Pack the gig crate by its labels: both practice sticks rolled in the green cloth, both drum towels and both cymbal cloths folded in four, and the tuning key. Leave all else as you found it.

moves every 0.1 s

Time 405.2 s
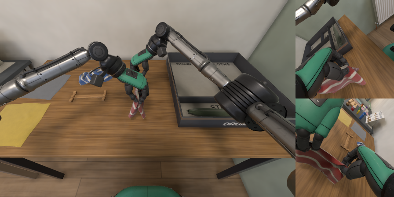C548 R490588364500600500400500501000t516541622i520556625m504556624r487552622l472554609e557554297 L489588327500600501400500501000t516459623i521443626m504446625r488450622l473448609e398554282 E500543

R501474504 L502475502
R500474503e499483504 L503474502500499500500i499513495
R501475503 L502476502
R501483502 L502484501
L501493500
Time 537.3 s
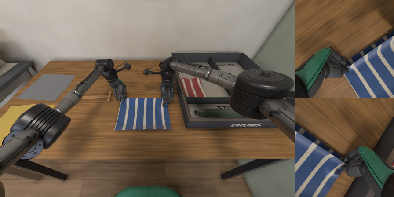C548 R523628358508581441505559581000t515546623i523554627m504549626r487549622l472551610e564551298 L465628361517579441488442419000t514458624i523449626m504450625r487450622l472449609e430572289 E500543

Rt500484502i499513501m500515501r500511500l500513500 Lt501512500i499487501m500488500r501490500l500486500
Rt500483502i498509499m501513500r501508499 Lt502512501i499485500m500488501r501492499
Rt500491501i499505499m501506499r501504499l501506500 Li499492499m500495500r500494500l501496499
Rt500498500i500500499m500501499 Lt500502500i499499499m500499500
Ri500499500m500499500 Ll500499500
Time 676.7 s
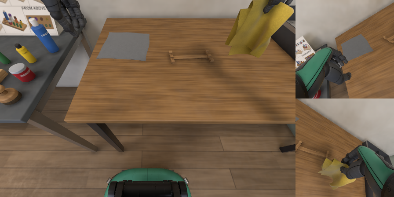C556 R580533344500600500522500598000t515539623i523552626m504551625r487547621l473549609e618522257 L453539330517598508501508400030t515476625i521431625m504431626r487431622l473429609e378513251 E500543

B499489503
L502499500 B499485504
B499480504
B499475505
B498470507
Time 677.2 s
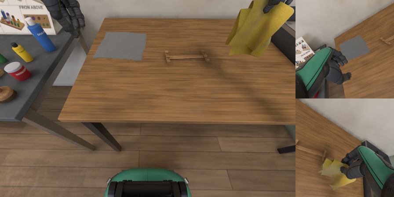C556 R580533344500600500522500598000t515539623i523552626m504551625r487547621l473549609e619522257 L453539330517598508501508400030t515476625i521431625m504431626r487431622l473429609e378513251 E500543

B498466508
B498461508
B498457509
B497453510
B497450511
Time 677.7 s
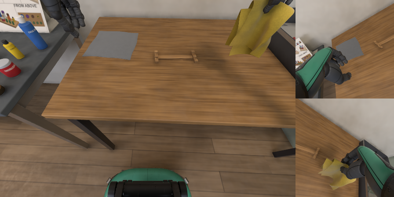C556 R580533344500600500522500598000t515539623i523552626m504551625r487547621l473549609e618522257 L453539330517598508501508400030t515476625i521431625m504431626r487431622l473429609e378513251 E500543

B497447512
B497444512
B497440513
B497437513
B497435514
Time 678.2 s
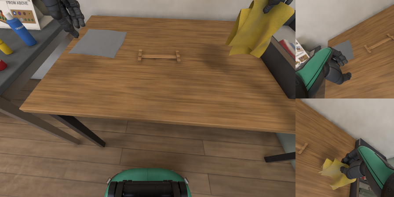C556 R580533344500600500522500598000t515539623i523552626m504551625r487547621l473549609e618522257 L453539331517598508501508400030t515476625i521431625m504431626r487431622l473429609e378513251 E500543

B496434514
B497432515
B497430515
B497429516
B496429516
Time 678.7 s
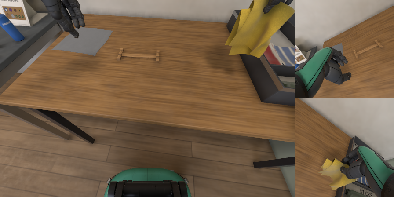C556 R580533344500600500522500598000t515539623i523552626m504551625r487547621l473549609e618522257 L453539330517598508501508400030t515476625i521431625m504431626r487431622l473429609e378513251 E500543

B496429516
B496428515
B497429515
B497430515
B497431515
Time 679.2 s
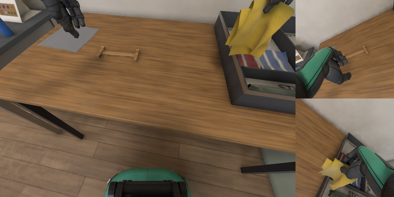C556 R580533344500600500522500598000t515539623i523552626m504551625r487547621l473549609e621522257 L453539331517598508501508400030t515476625i521431625m504431626r487431622l473429609e381513251 E500543

B496432515
B496433515
B497436514
B497438513
B497441513
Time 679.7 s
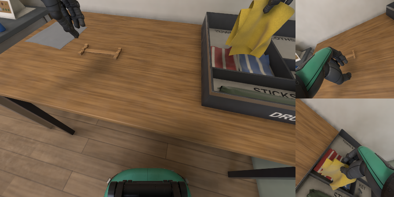C556 R580533344499600500522500598000t515539623i523552626m504551625r487547621l473549609e618522257 L453539331517598508501508400030t515476625i521431625m504431626r487431622l473429609e378513251 E500543

B497443513
B498447511
B497451510
B497454510
B497458510
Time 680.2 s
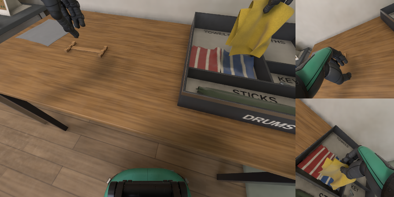C556 R580533344499600500522500598000t515539623i523552626m504551625r487547621l473549609e620522257 L453539330517598508501508400030t515476625i521431625m504431626r487431622l473429609e380513251 E500543

B498462508
B498467507
B499471506
B499476506
B499480504
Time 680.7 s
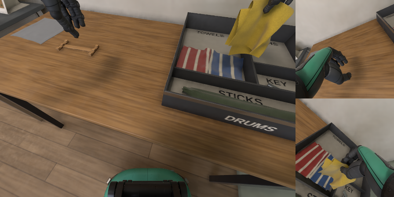C556 R580533344499600500522500598000t515539623i523552626m504551625r487547621l473549609e618522257 L453539330517598508501508400030t515476625i521431625m504431626r487431622l473429609e378513251 E500543

B499485503
B499490502
B500495501
hold
hold
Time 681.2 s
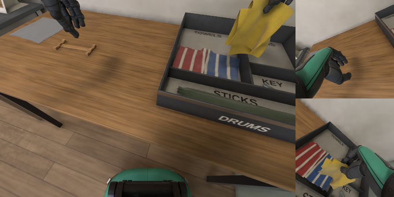C556 R580533344500600500522500598000t515539623i523552626m504551625r487547621l473549609e618522257 L453539331517598508501508400030t515476625i521431625m504431626r487431622l473429609e378513251 E500543

hold
hold
hold
hold
hold
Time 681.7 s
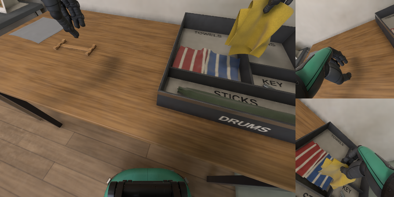C556 R580533344500600500522500598000t515539623i523552626m504551625r487547621l473549609e618522257 L453539330517598508501508400030t515476625i521431625m504431626r487431622l473429609e378513251 E500543

R517500492501501500500
R534501485503501499500
R544502481504502499500
R543503481503502499500
R541504482502502499500
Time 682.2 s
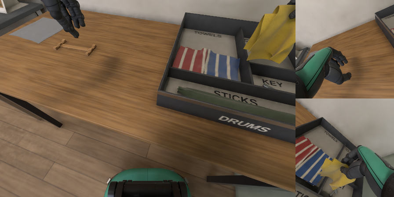C556 R597534337501600505524495597000t515539623i523552626m504551625r487547621l473549609e623525244 L453539331517598508501508400030t515476625i521431625m504431626r487431622l473429609e378513251 E500543

R539506482502502499500
R538507484
R538506486501502500500
R538507487500502500500
R537508486500502500500
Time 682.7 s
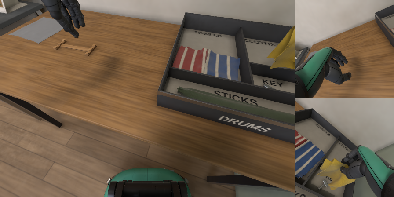C556 R616537330502600507527493596000t515539623i523552626m504551625r487547621l473549609e627527229 L453539331517598508501508400030t515476625i521431625m504431626r487431622l473429609e378513251 E500543

R538509486500502500500
R538510486500503500500
R535511487500503500500
R531512489
R523513492500501500500
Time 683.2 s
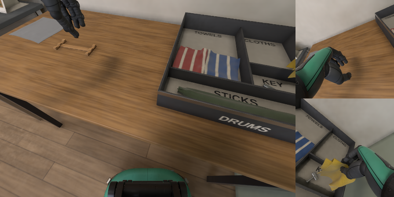C556 R633543323502600506531493595000t515539623i523552626m504551625r487547621l473549609e627527219 L453539331517598508501508400030t515476625i521431625m504431626r487431622l473429609e378513251 E500543

R516514495500501500500e500504492
R509515500499501500500
R505516504
R503516508498500500500
R503517511497500500500
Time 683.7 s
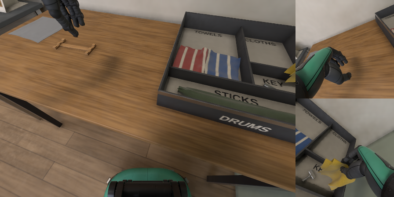C557 R637550324502600504531495595000t515539623i523552626m504551625r487547621l473549609e627528217 L453539330517598508501508400030t515476625i521431625m504431626r487431622l473429609e378513251 E500543

R503515513
R504514514498500501500
R504512516
R505511518499500501500
R505510518499500500500
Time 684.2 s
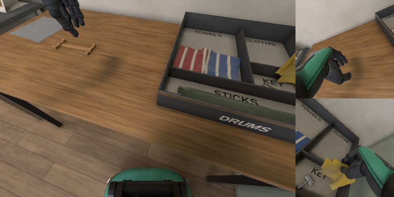C557 R639557331500600501531499595000t515539623i523552626m504551625r487547621l473549609e627528225 L453539330517598508501508400030t515476625i521431625m504431626r487431622l473429609e378513251 E500543

R505511518498500500500
R505511518
R506510518499501500500
R507509518499501500500
R507509518499500500500
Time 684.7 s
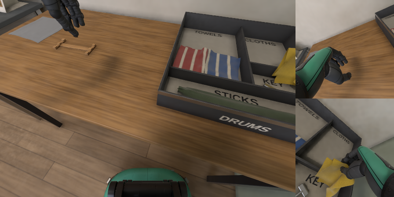C557 R643563341499600498532502595000t515539623i523552626m504551625r487547621l473549609e626529235 L453539330517598508501508400030t515476625i521431625m504431626r487431622l473429609e378513251 E500543

R506509517499500500500
R506509516499500500500e496498519
R506510515499500500500
R505510515499500500500
R504513513
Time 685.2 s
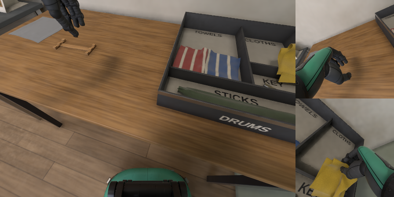C556 R646568349499600496532505595000t515539623i523552626m504551625r487547621l473549609e624529245 L453539330517598508501508400030t515476625i521431625m504431626r487431622l473429609e378513251 E500543

R503513513
R504513512500500500500
R503512511
R502508507
hold
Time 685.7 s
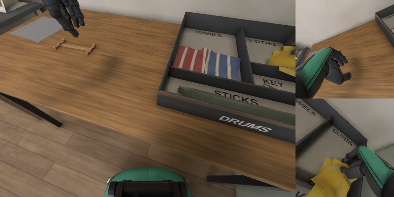C557 R647574354498600495531505595000t515539623i523552626m504551625r487547621l473549609e621530251 L453539330517598508501508400030t515476625i521431625m504431626r487431622l473429609e378513251 E500543

R500499500500500500500
hold
hold
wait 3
R502504505
R503508510
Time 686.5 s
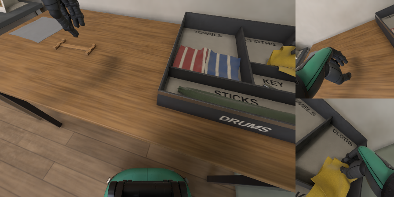C556 R647574355498600495531505595000t515539623i523552626m504551625r487547621l473549609e621530252 L453539330517598508501508400030t515476625i521431625m504431626r487431622l473429609e378513251 E500543

R503511512
R504510511501500500500
R504509510
R504509510502500499500
R504509511
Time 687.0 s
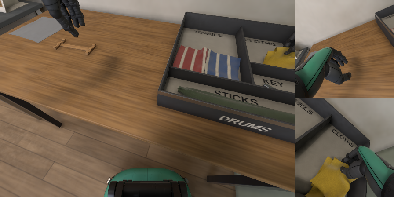C557 R649579360498600496531504595000t515539623i523552626m504551625r487547621l473549609e617532259 L453539330517598508501508400030t515476625i521431625m504431626r487431622l473429609e378513251 E500543

R504509512502500499500
R503509513503500499500
R504510512503500498500
R504510511504501498500
R503509511504501498500
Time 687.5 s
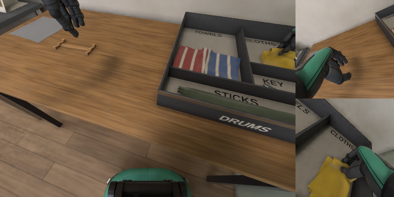C557 R651584367500600501531499595000t515539623i523552626m504551625r487547621l473549609e613534265 L453539330517598508501508400030t515476625i521431625m504431626r487431622l473429609e378513251 E500543

R503508511505500499500
R503507511505500499500
R502505506
R501502502501500499500
hold
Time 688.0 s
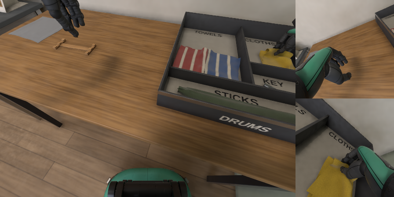C557 R652587371502600506532493595000t515540623i523552626m504551625r487547621l473549609e611536267 L453539330517598508501508400030t515476625i521431625m504431626r487431622l473429609e378513251 E500543

hold
R500500500
R500502502501500500500
R501506504502500500500
R502507504
